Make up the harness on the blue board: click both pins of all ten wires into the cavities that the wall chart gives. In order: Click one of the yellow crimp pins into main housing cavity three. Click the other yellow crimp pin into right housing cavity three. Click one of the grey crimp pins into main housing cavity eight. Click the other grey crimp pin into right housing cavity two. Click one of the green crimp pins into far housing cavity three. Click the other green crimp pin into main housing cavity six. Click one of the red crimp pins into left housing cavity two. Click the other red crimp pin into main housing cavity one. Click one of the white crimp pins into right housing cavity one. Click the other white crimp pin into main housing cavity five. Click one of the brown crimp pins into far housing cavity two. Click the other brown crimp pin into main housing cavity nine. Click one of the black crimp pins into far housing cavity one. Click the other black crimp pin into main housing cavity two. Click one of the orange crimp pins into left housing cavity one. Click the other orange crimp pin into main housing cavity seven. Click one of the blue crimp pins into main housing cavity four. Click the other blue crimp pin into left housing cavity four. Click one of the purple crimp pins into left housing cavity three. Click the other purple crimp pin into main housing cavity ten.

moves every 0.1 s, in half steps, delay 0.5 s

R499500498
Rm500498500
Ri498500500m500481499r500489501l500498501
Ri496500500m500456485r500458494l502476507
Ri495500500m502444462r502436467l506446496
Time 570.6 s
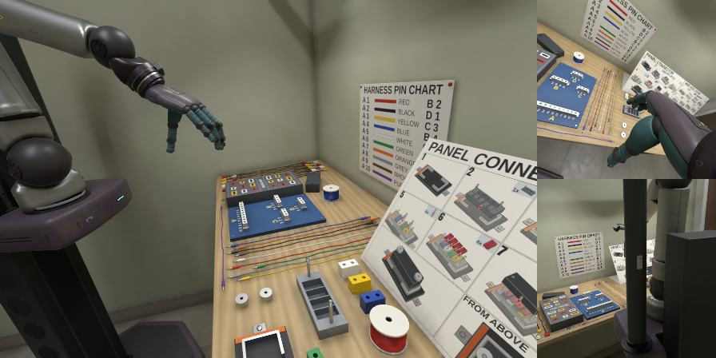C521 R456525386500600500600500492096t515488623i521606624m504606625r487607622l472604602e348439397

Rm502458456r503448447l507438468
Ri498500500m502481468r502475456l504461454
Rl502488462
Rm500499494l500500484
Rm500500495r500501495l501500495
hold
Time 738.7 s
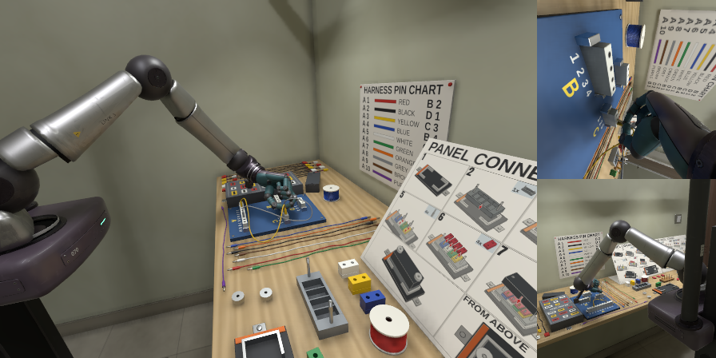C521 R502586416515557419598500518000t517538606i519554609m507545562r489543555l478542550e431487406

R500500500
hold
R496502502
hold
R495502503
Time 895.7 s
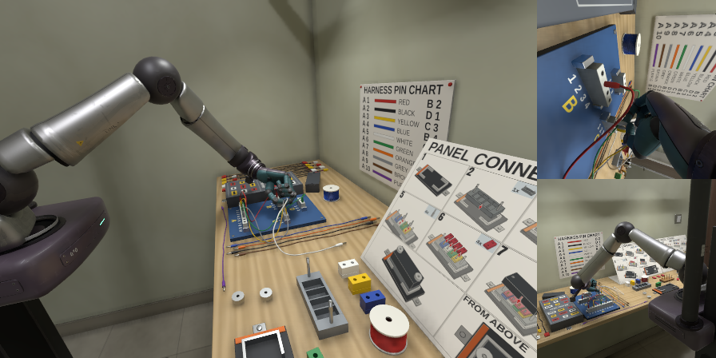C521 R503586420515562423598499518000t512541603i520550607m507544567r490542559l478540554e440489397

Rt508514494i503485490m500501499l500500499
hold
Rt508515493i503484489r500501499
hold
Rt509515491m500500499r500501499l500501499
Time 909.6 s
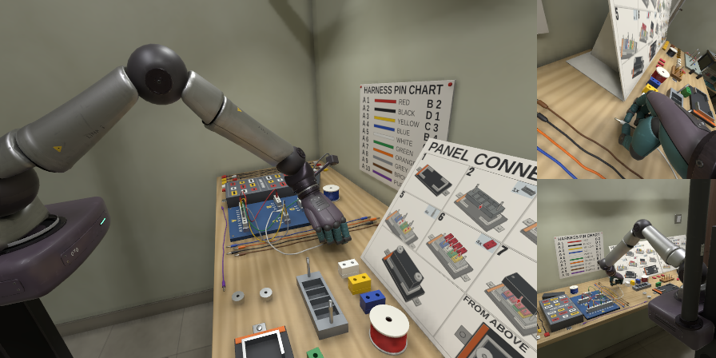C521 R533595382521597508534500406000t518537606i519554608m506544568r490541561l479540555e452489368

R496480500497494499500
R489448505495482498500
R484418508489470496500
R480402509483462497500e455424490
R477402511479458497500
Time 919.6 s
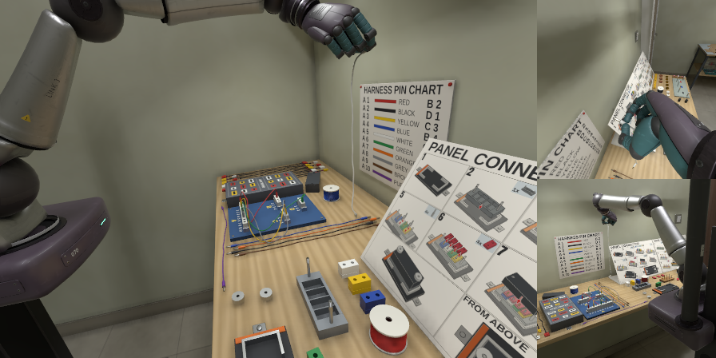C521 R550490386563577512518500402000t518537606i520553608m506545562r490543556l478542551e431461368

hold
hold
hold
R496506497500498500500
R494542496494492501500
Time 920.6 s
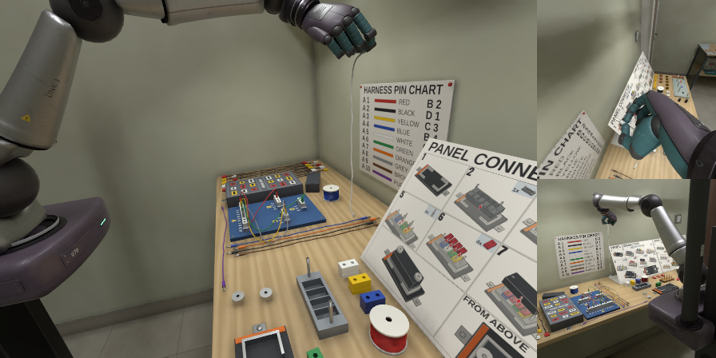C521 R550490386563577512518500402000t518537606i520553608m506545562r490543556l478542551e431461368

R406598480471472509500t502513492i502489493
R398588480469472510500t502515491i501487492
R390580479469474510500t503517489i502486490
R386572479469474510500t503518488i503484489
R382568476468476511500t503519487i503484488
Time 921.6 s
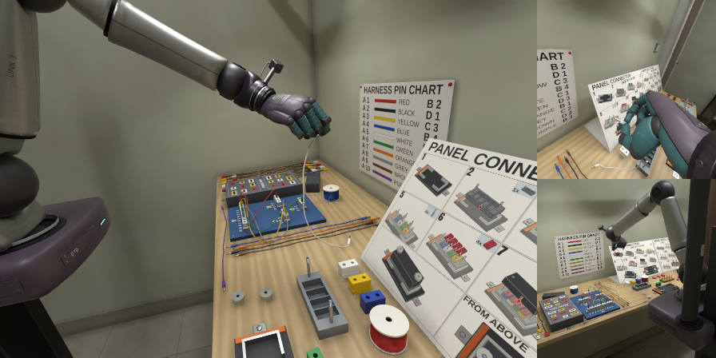C521 R523530380554584504552470420000t518537606i519553608m506545562r490543556l478542551e413448364

R366512475465480514500t502511493i502491494
R367510477464482517500t502513492i502489493
R374508491464482517500t502515491i501487491
R392508509462482518500t503517489i503486490
R449506546463482520500t503518488i503484489
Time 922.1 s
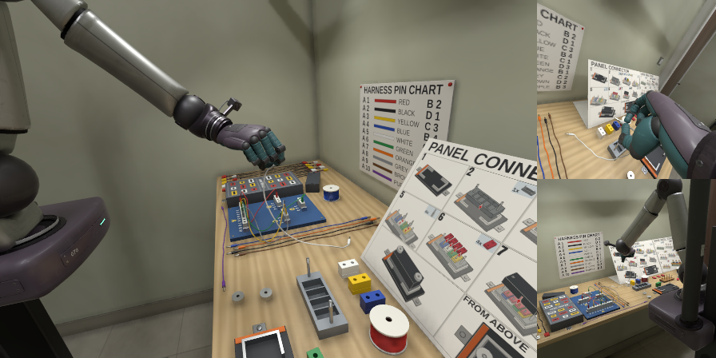C521 R497541375547588491567458439000t518537607i519553608m506545562r490543555l478542551e402443363

R511502579461482521500t503519487
R560500604462484522500
R582498612462484522500t503515490i503487491
R584498613463484524500t502511494i502491495e591542561
R585498610463484524500t502510494i502492495
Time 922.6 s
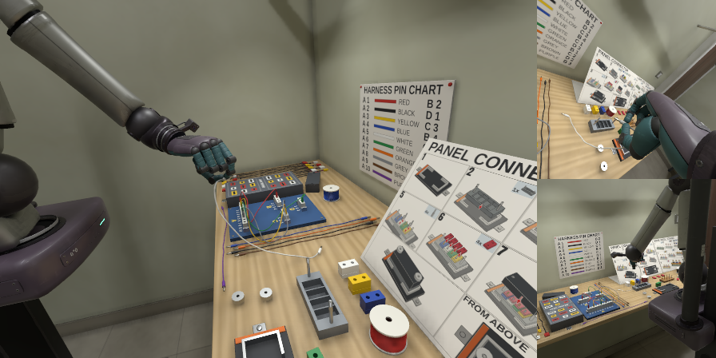C521 R473543371541588476578453458000t518537606i519553608m506545562r490544555l478542551e389439359

R585500610463484524500i502492495
R585504608463484524500t502512493i501490494
R579528597464484526500t502514491i499487491
R572556581464484526500t502516490i500486490
R559588558465484528500t503517489i502484488
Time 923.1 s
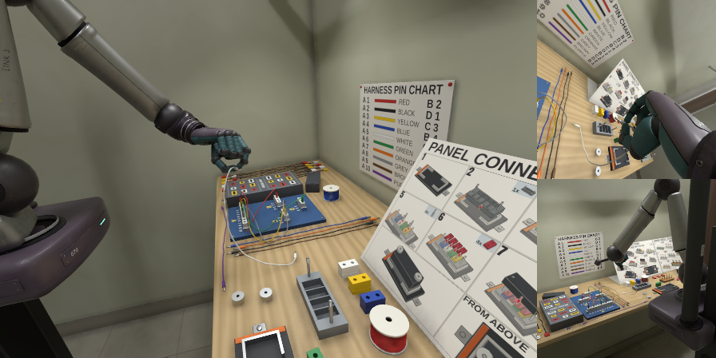C521 R477544388532584456588457481000t518537606i519553608m506545562r490544555l478542551e402444370

R545610539465484528500t504519487i504483487
R531622523465484530500t503519487e567598557
R519626513467486529500i504484489e559598550
R512618506475488523500e548590541
R504604500484492514500e534576535
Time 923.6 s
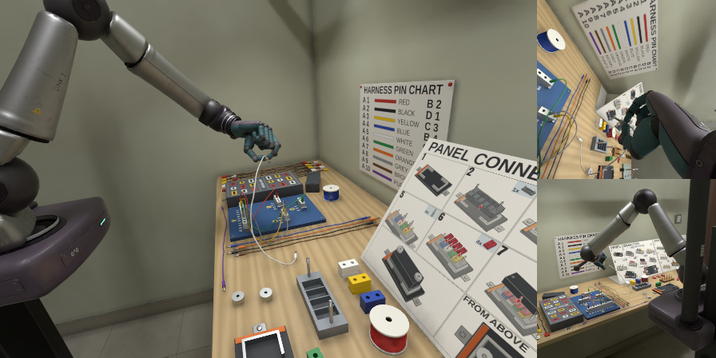C521 R496547412522573436597474503000t518537606i519554609m506545562r490544555l478542551e419458384

R500578500t502517488i503485490e522556523
R499554498t502513492i502489493
R499530498t502509495i502493496
Rt501509494
Ri500492495
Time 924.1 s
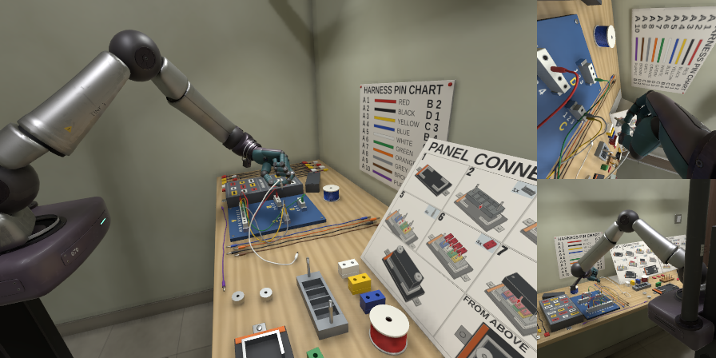C521 R502568417515561422599495515000t519537607i519553608m506545562r490544555l478542551e432478396

hold
hold
hold
hold
hold
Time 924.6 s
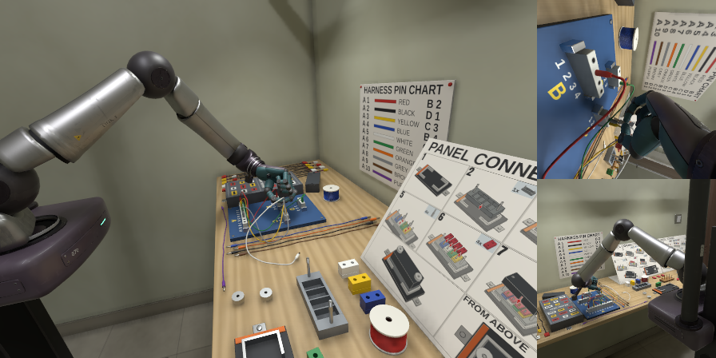C521 R503582417515557419598500518000t519537607i521553608m506545562r490544555l478542551e435486400

hold
hold
R498506496
R499512498
R499518498
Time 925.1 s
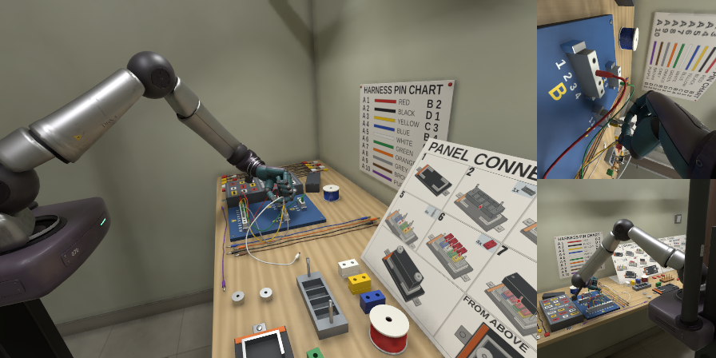C521 R503582417515557420598500518000t519537606i519553608m506545562r490544555l478542551e435486400

R497516499
R496512500
R493508503t501510495
R493504503t501512494i502490494
R490504507t502513492i503488492
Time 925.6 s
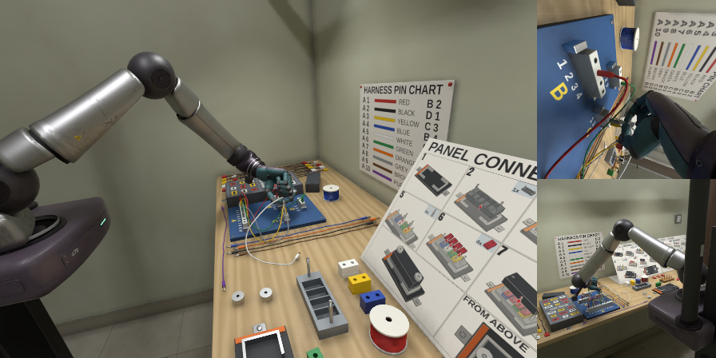C521 R503583417515557420598500518000t519537606i519553608m506545562r490544555l478542551e436486400

R491502513t502515491i503486491
R492498517t501514492
R494498516t501515491i503485490
R493500514t502516490i504483488
R494502510t503518488i504482486
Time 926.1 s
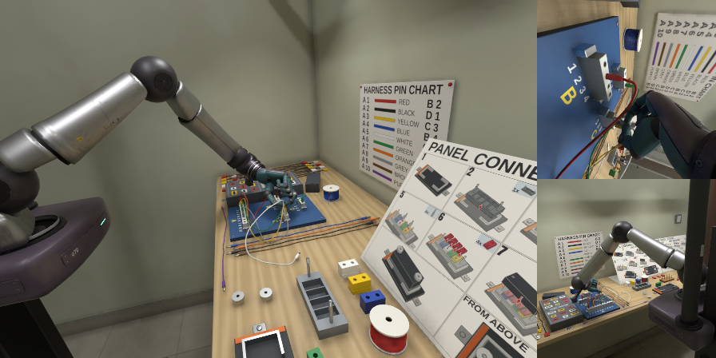C521 R502585418515557419598500518000t518538606i519554608m506545562r490544555l478542551e436488401

R493504508
R491504504
R490506502
R491508500
R494508501
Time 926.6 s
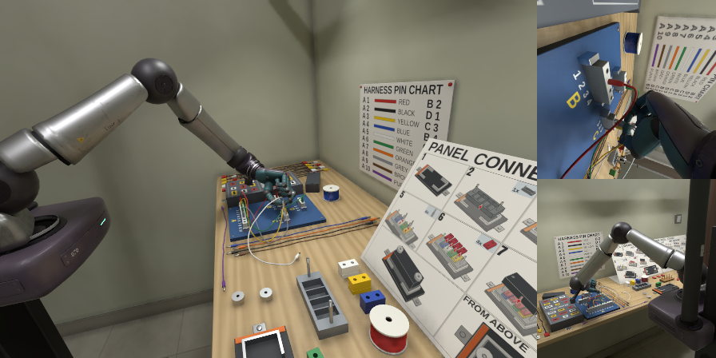C521 R502585420515557419598500518000t517538606i519554609m506545562r490544555l478542551e435489402

R496508500
R498506501
R496506502
R493506503
R492506502
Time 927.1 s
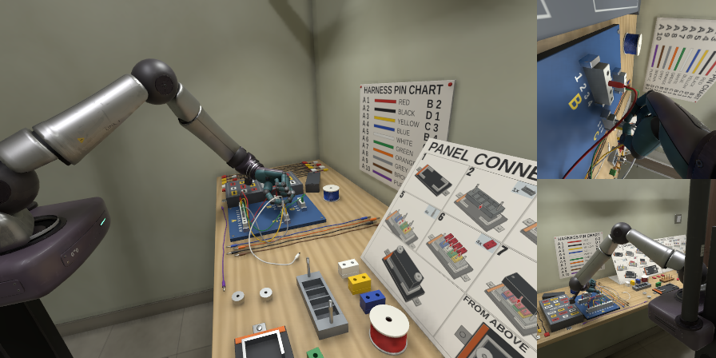C521 R501585421515557419598499518000t516538606i519554609m506545562r490544555l478542551e435489403

R491506500
hold
R495504498
hold
hold
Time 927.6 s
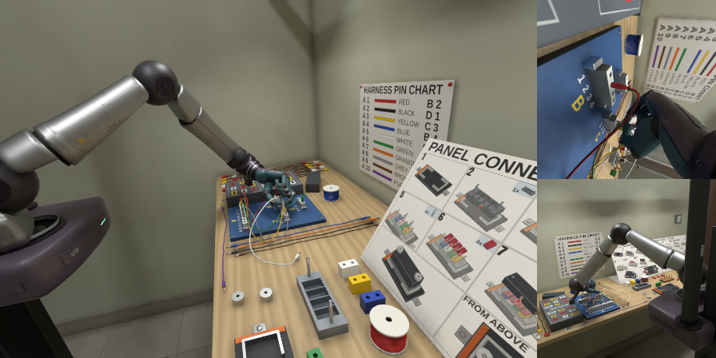C521 R501586421515557419598499518000t516538606i519554609m506545562r490544555l478542551e435490403

R496500500t502509495i502489493
R496498500t501500500i500499500
R498490496504500503500t500498500i500502500
R501484493505500502500t499495500i499504500
R506478488507500501500t500493500i499508499m500499503r500499502l500499501
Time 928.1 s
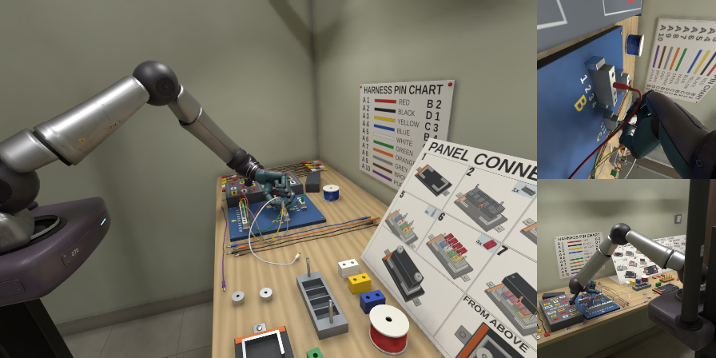C521 R501587421515557419598499518000t517538606i519554609m506545562r490544555l478542551e435490403

R507478488509500500500t500497500i499506498m500498507r501497504l501497503
R505484491507500501500i499503498m500499509r500498504l500499504
Rm500499507r500499507l501499503
Ri500499500m500501505r500499506l501500506
Rt500505500i500495500m500501503r500499506l501499505
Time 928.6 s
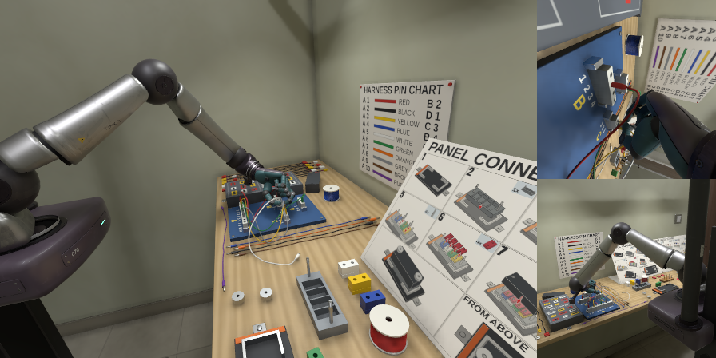C521 R501586421515558420598500518000t517536606i519556610m506545562r490544555l478542551e435489402

Rt500504500
R499500498i501495500
Ri501495500m500500501
Ri500495500
Rt500501500i500495500
